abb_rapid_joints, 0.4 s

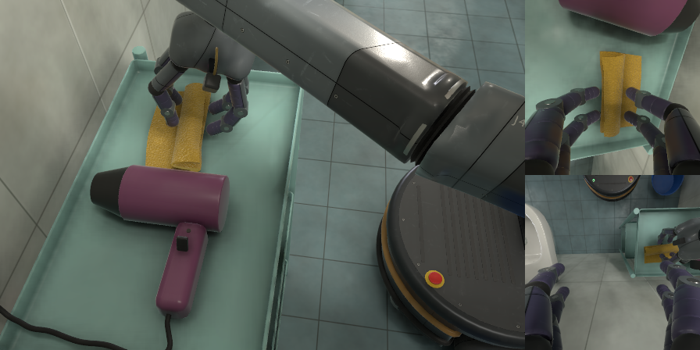R joints 109 13 -94 66 107 -98 -37, 730 -10 1101, 0 0 -100, 0 100 0, 151, tips 22 -87 176, 22 87 176, -22 87 176, -22 -87 176. L joints 61 48 -59 88 -121 84 41, 716 225 847, 30 4 -95, 94 13 31, 41, tips 22 30 176, 22 -30 176, -22 -30 176, -22 30 176. Torso joints 571. Camera 538 698 1356, 9 -58 -81, -99 -15 -1
T_ROB_R: MoveAbsJ [109.5,13.4,-93.9,65.8,107.1,-98.3,-37.1], vmax, fine, tool0;
T_ROB_R: g_MoveTo 151.3;
T_ROB_R: Set_thumb [22.1,-87.4,176.0];
T_ROB_R: Set_index [22.1,87.2,176.1];
T_ROB_R: Set_middle [-22.1,87.2,176.1];
T_ROB_R: Set_ring [-22.1,-87.2,176.1];
T_ROB_L: MoveAbsJ [61.0,48.0,-59.3,87.6,-121.0,83.5,40.9], vmax, fine, tool0;
T_ROB_L: g_MoveTo 41.0;
T_ROB_L: Set_thumb [22.4,29.9,176.2];
T_ROB_L: Set_index [22.1,-30.3,176.0];
T_ROB_L: Set_middle [-22.1,-29.8,176.1];
T_ROB_L: Set_ring [-22.1,30.0,176.2];
Set_torso [570.8];

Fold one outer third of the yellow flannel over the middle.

T_ROB_L: MoveAbsJ [61.9,45.8,-59.5,83.2,-121.4,82.8,38.7], vmax, fine, tool0;
T_ROB_L: g_MoveTo 40.6;
T_ROB_L: Set_thumb [22.4,30.0,176.2];
T_ROB_L: Set_index [22.1,-30.4,176.0];
T_ROB_L: Set_middle [-22.1,-29.5,176.2];
T_ROB_L: Set_ring [-22.1,30.1,176.1];
